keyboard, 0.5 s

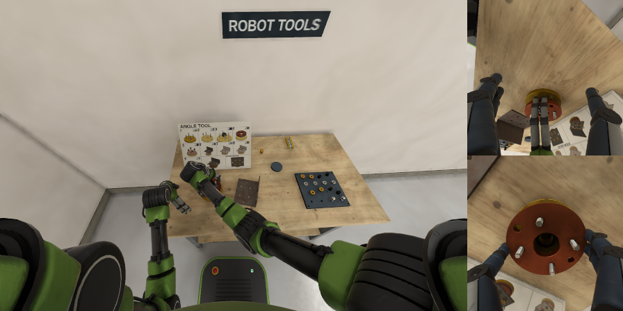R -128 797 405, 1 100 -2, -73 0 -68, 111, tips 0 -63 146, 12 65 147, -12 66 146. L -260 749 318, 22 97 13, -50 0 86, 126, tips 0 75 145, 12 -74 147, -12 -74 147. Base. Head 0 52. Camera 846, 0 79 62, 100 0 0

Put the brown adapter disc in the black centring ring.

R> f9 x15
